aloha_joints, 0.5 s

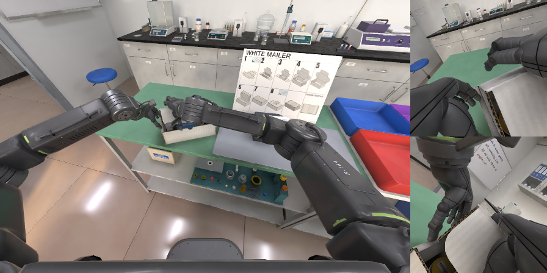R joints 75 13 -79 95 30 -58 56, 567 131 907, 33 23 -92, 76 52 40, 81, tips 14 -25 94, 18 103 95, 4 106 94, -11 102 95, -24 99 77. L joints 71 57 -71 112 53 -66 81, 565 196 885, 10 -37 -92, -96 -29 1, 61, tips 14 -3 104, 18 -77 105, 4 -76 105, -11 -77 102, -23 -77 91. Torso joints 604. Base. Head 0 48. Camera 127 2 1273, 67 0 -74, 0 -100 0
[1.247, 1.001, -1.234, 1.948, 0.926, -1.153, 1.415, 0.76, 0.014, -0.003, 0.104, 0.018, -0.077, 0.105, 0.004, -0.076, 0.105, -0.011, -0.077, 0.102, -0.023, -0.077, 0.091, 1.313, 0.223, -1.375, 1.664, 0.515, -1.019, 0.980, 1.00, 0.014, -0.025, 0.094, 0.018, 0.103, 0.095, 0.004, 0.106, 0.094, -0.011, 0.102, 0.095, -0.024, 0.099, 0.077, 0.604, 0.000, 0.000, 0.000, -0.001, 0.839]

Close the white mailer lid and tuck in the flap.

[1.234, 0.988, -1.247, 1.934, 0.913, -1.149, 1.419, 0.75, 0.012, -0.003, 0.104, 0.018, -0.075, 0.106, 0.004, -0.076, 0.105, -0.011, -0.076, 0.102, -0.023, -0.078, 0.091, 1.329, 0.228, -1.375, 1.663, 0.592, -1.047, 0.946, 1.00, 0.013, -0.020, 0.098, 0.018, 0.100, 0.098, 0.004, 0.103, 0.097, -0.011, 0.099, 0.097, -0.024, 0.096, 0.080, 0.603, 0.000, 0.000, 0.000, -0.003, 0.839]
